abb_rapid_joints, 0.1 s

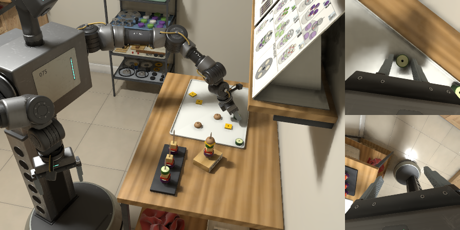R joints 131 47 -119 133 -73 21 -153, 402 -309 224, 0 0 -100, -57 -82 0, 110. L joints 90 40 -122 60 -47 -15 -26, 700 541 23, 42 35 -84, 65 -76 0, 47. Torso joints 780. Base. Camera 1005 -741 1053, -35 69 -63, 88 48 3
T_ROB_R: MoveAbsJ [130.6,47.0,-118.9,132.7,-73.5,21.1,-153.3], vmax, fine, tool0;
T_ROB_R: g_MoveTo 110.0;
T_ROB_L: MoveAbsJ [89.7,40.1,-121.6,59.6,-47.4,-14.6,-25.9], vmax, fine, tool0;
T_ROB_L: g_MoveTo 46.8;
Set_torso [779.8];
Set_base [0.0,0.0,0.0];

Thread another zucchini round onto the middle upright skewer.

T_ROB_R: MoveAbsJ [130.6,47.0,-118.9,132.6,-73.5,21.1,-153.3], vmax, fine, tool0;
T_ROB_L: MoveAbsJ [89.6,39.9,-121.6,59.2,-47.5,-14.5,-25.8], vmax, fine, tool0;
T_ROB_L: g_MoveTo 6.8;
